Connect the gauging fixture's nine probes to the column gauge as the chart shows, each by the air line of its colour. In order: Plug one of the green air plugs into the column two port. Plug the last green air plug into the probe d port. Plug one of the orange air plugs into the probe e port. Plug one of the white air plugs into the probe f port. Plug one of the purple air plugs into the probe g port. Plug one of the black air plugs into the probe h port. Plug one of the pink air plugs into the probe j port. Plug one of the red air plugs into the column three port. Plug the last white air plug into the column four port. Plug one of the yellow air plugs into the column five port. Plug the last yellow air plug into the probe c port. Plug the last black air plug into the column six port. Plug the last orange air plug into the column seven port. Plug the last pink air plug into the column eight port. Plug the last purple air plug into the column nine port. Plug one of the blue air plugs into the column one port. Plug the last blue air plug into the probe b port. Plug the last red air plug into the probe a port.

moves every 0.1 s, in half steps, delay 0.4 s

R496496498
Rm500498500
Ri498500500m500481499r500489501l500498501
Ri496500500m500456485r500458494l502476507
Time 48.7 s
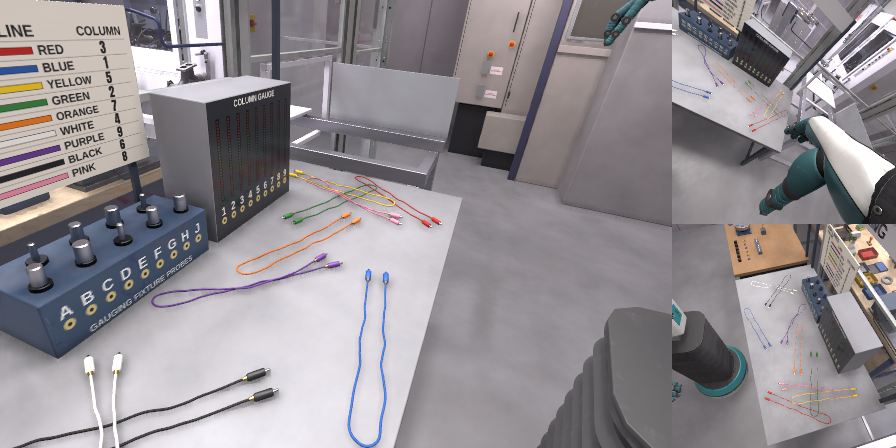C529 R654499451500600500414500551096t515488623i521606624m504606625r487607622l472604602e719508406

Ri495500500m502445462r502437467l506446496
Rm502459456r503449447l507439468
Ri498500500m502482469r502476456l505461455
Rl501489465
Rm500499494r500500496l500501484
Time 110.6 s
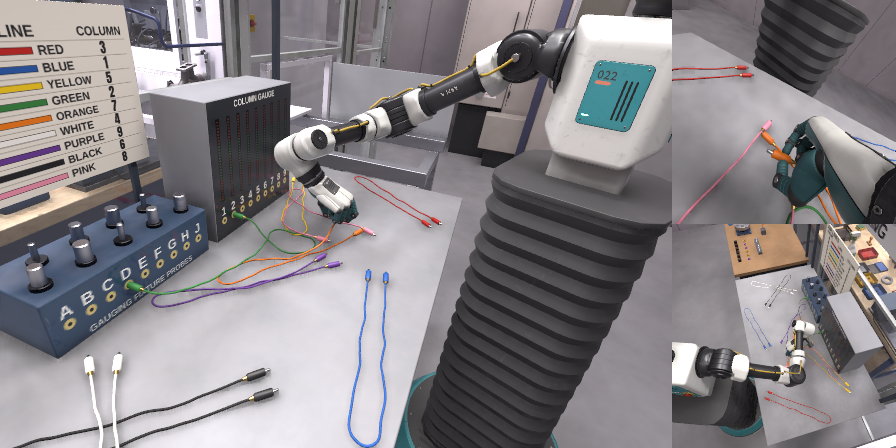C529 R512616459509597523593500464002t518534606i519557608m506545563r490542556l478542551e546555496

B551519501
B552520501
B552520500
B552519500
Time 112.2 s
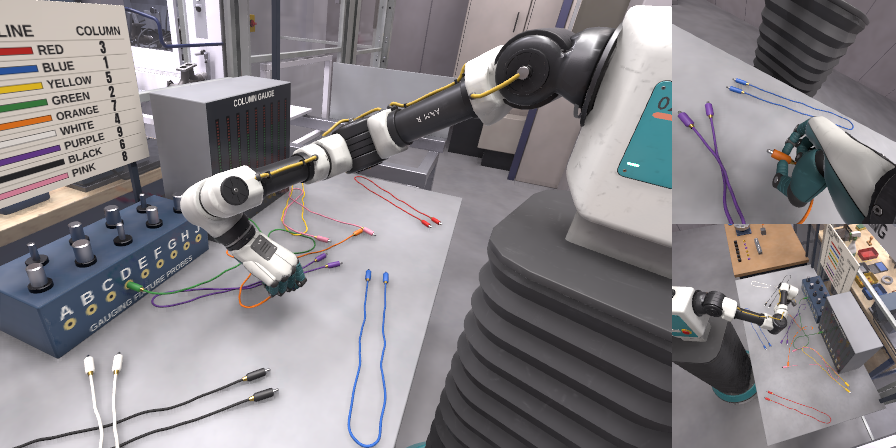C529 R484616389509597523593500464002t518534606i519557608m506545563r490542556l478542551e519554428

R498492495504512502500
R495490496507520503500
R494492498513528505500
R494494500517534507500
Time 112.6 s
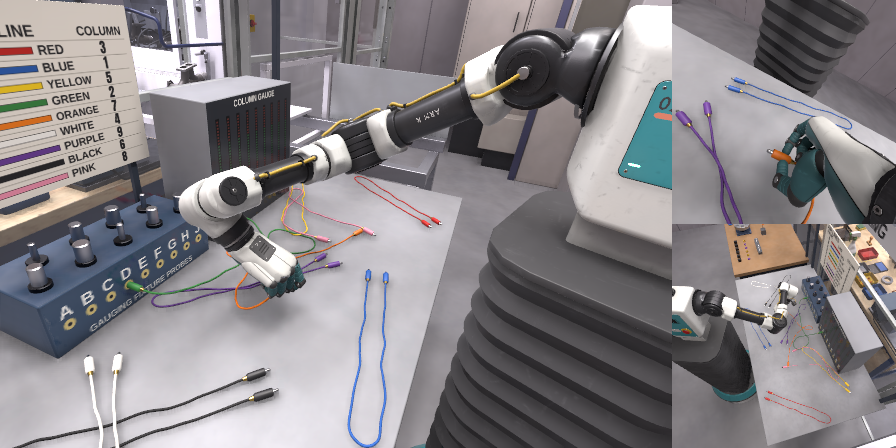C529 R484616389509597523593500464002t518534606i519557608m506545563r490542556l478542551e519554427

R494496500520536508500
R494496498523534507500
R495496496527532509500
R493496495527530509500
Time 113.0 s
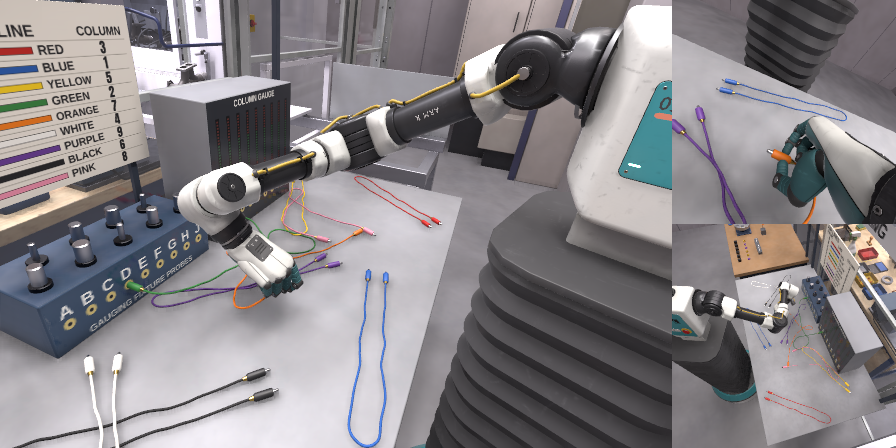C529 R483615388510596527588503453002t518534606i519557608m506545563r490542556l478542551e518553428

R493496497529528508500
R493496497529528508500
R493496497531528508500
R492496499529530510500
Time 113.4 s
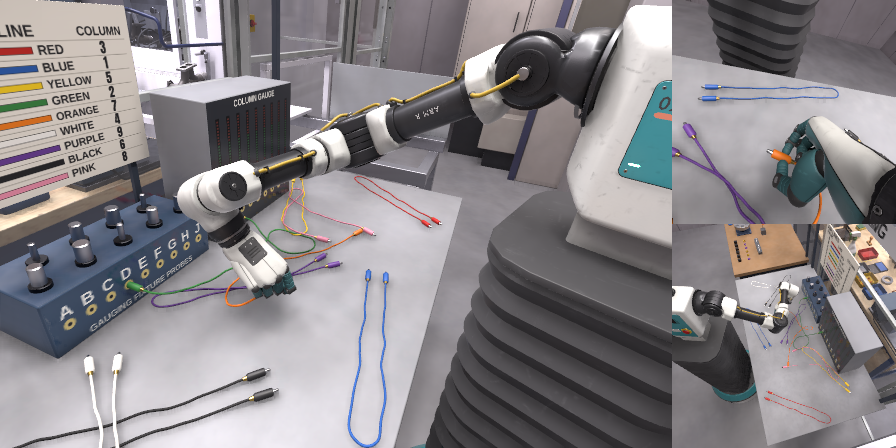C529 R482615389513591538575516435002t518534606i519557608m506545563r490542556l478542551e518552428

R492498499524532510500
R492496499522534509500
R492496499522534509500
R490496498521534511500
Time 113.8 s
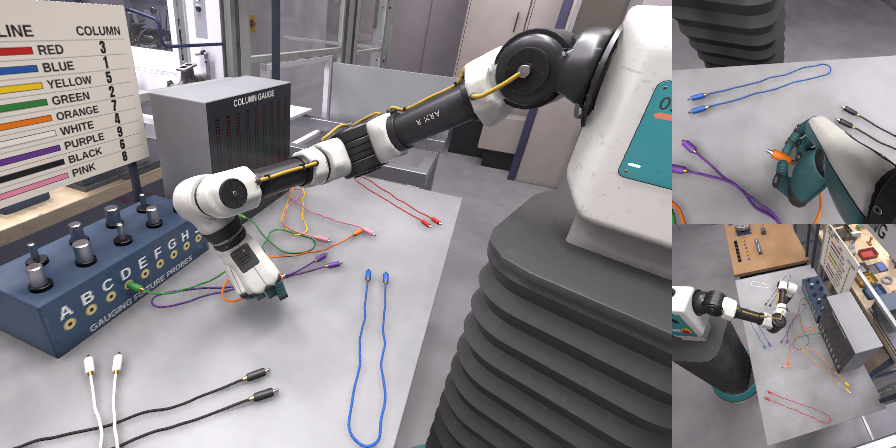C529 R480615389517583553559534427002t518534606i519557608m506545563r490542556l478542551e519557424

R490498498520534510500
R490496498520536510500
R490496498520536510500
R488496497519536512500
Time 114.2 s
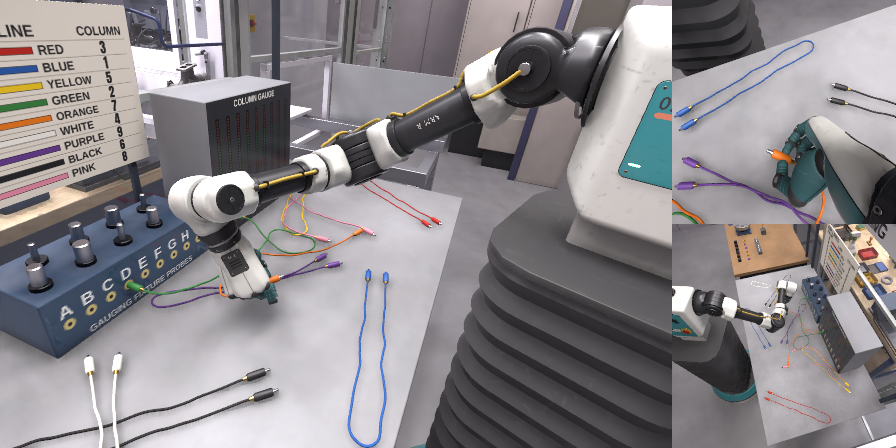C529 R478614389526575561540549422002t518534606i519557608m506545563r490542556l478542551e519559421

R488498497517536511500
R487496499517536511500
R487496499517536511500
R487496499517536511500
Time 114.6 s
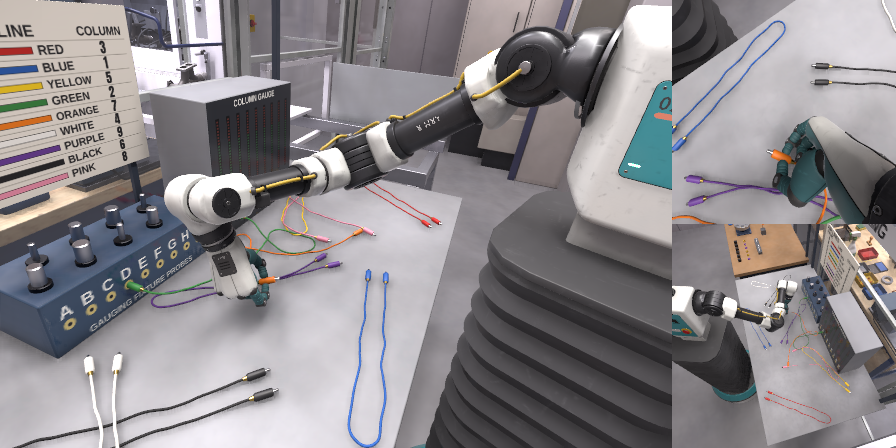C529 R476614389536569563517562423002t518534606i519557608m506545563r490542556l478542551e519560420

R487496499517536511500
R487496499517536511500
R488496497517536511500
R488496497516536513500
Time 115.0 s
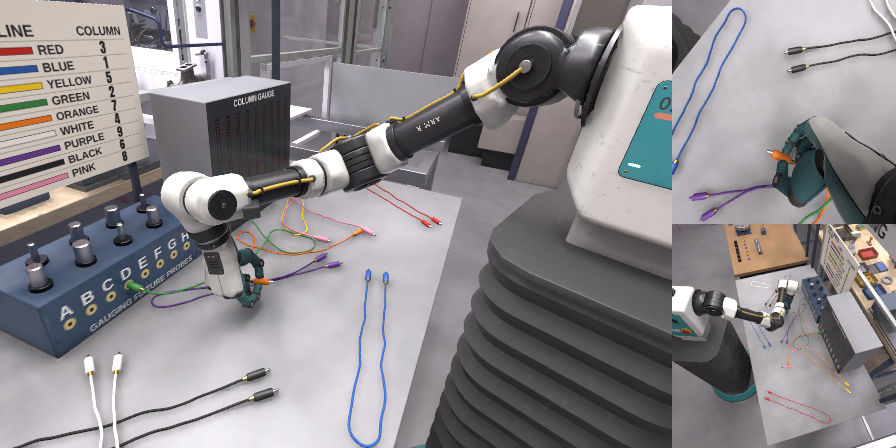C529 R474614389547564561493571430002t518534606i519557608m506545563r490542556l478542551e518560418

R487496499516536513500
R487496499516536513500
R487496499514536512500
R486496498514536514500
